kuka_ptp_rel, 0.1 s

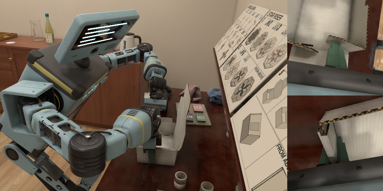R joints 126 37 -95 111 84 -83 -111, 501 -136 25, 10 1 -99, -11 99 0, 9. L joints 140 47 -114 119 -69 36 -28, 467 76 60, 4 -65 -76, -100 -6 0, 0. Torso joints 278. Base. Camera 609 -874 669, -18 88 -43, 98 22 4

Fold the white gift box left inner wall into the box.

R: GRIP(0.0)
L: PTP_REL {A1 0.30, A2 1.81, A3 -0.17, A4 1.11, A5 -0.29, A6 0.40, A7 0.00}
L: GRIP(0.4)
